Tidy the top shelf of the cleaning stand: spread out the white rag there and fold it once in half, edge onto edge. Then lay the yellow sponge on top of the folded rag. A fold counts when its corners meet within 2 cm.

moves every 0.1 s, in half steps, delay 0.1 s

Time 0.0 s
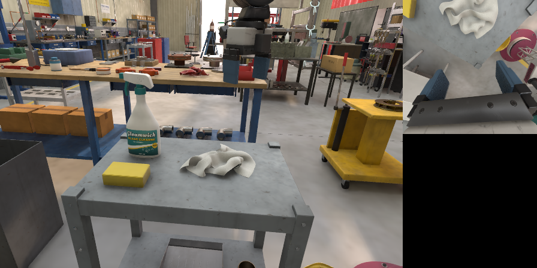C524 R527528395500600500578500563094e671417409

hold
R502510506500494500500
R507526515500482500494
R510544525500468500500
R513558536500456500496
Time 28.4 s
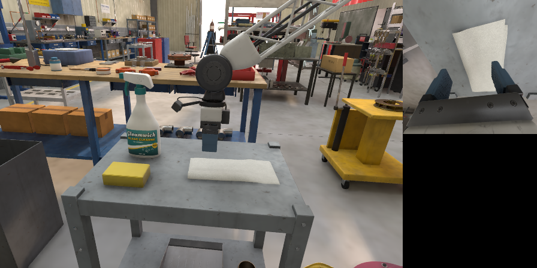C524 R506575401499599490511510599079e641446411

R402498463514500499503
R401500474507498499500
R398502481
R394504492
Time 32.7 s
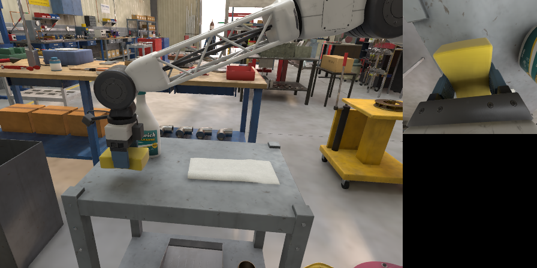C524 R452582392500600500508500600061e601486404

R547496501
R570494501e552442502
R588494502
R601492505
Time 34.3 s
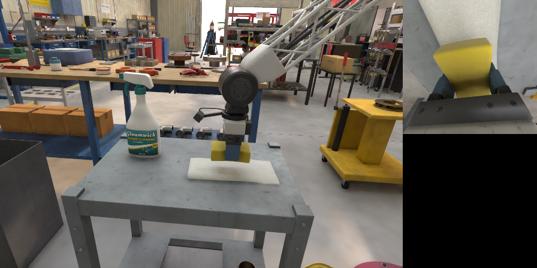C524 R524583406499600499507501600061e651442412

R505544503
R500536500
R500526500
R500512500
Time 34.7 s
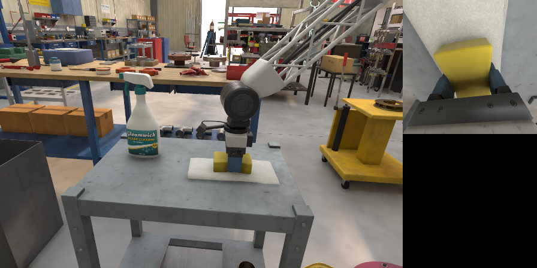C524 R526594407500600500507500600061e648445412

hold
hold
hold
R500500500500500500524
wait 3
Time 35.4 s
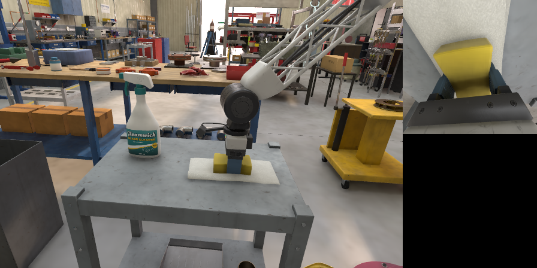C524 R526595407500600500507500600061e647445412

hold
hold
R500488500
R500468500
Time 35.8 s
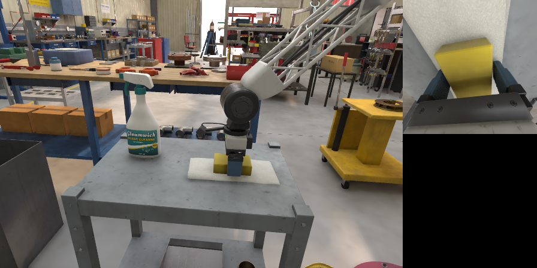C524 R526595407500600500507500600085e647445412

R500442497
R503420495
R516410488
R533410474
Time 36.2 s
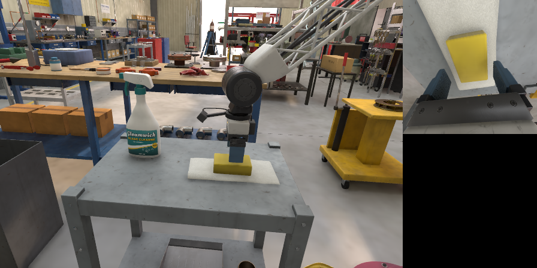C524 R527581406500600500507500600085e652440412

R544416462
R551430457
R545444464
R535458473
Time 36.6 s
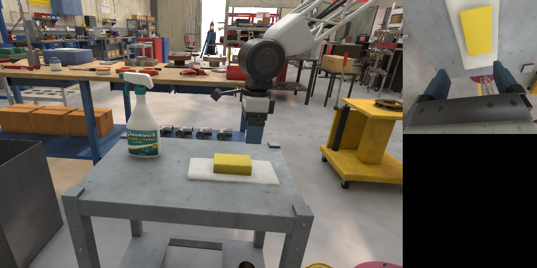C524 R536564398500600500507500600085e666431409

R519474482
hold
hold
hold
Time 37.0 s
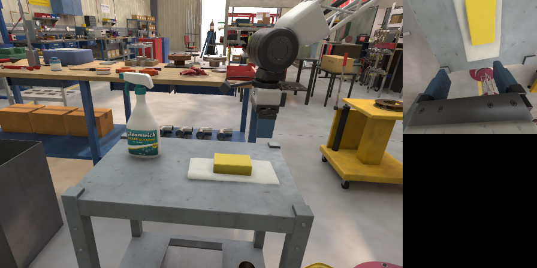C524 R540560395500600500507500600085e672427408

hold
hold
hold
hold
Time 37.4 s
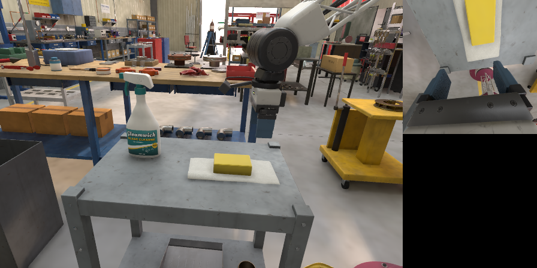C524 R540560395500600500507500600085e672427408

hold
hold
hold
hold
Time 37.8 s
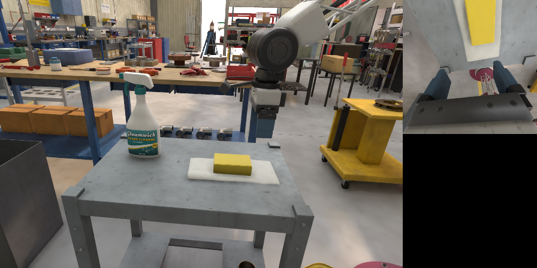C524 R540560395500600500507500600085e672427408

done
